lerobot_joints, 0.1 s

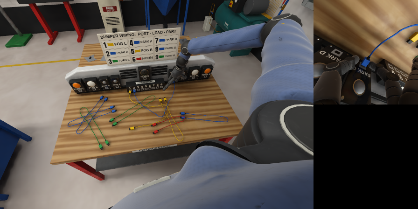R joints 82 64 -112 88 -48 -10 14, 783 -607 938, 25 -4 -97, -13 99 -7, 80, tips 0 -31 181, 15 126 155, -15 19 181. Torso joints 941. Base. Head -30 53. Camera 119 -47 1749, 52 -30 -80, -51 -86 0
{"j1.pos": 82.3, "j2.pos": 64.0, "j3.pos": -111.8, "j4.pos": 87.5, "j5.pos": -48.4, "j6.pos": -10.2, "j7.pos": 14.2, "grip.pos": 53, "thumb_x.pos": 0.0, "thumb_y.pos": -30.6, "thumb_z.pos": 180.7, "index_x.pos": 15.2, "index_y.pos": 126.1, "index_z.pos": 155.4, "middle_x.pos": -15.2, "middle_y.pos": 18.6, "middle_z.pos": 180.5, "t1.pos": 941.4, "forward.pos": 0.0, "left.pos": 0.0, "turn_left.pos": 0.0, "pan.pos": -30.5, "tilt.pos": 52.6}

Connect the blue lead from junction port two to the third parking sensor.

{"j1.pos": 82.7, "j2.pos": 64.9, "j3.pos": -111.7, "j4.pos": 88.9, "j5.pos": -48.8, "j6.pos": -10.5, "j7.pos": 13.6, "grip.pos": 57, "thumb_x.pos": 0.0, "thumb_y.pos": -38.6, "thumb_z.pos": 177.8, "index_x.pos": 15.2, "index_y.pos": 126.3, "index_z.pos": 155.3, "middle_x.pos": -15.2, "middle_y.pos": 18.8, "middle_z.pos": 180.4, "t1.pos": 941.4, "forward.pos": 0.2, "left.pos": 0.0, "turn_left.pos": 0.0, "pan.pos": -30.4, "tilt.pos": 52.6}
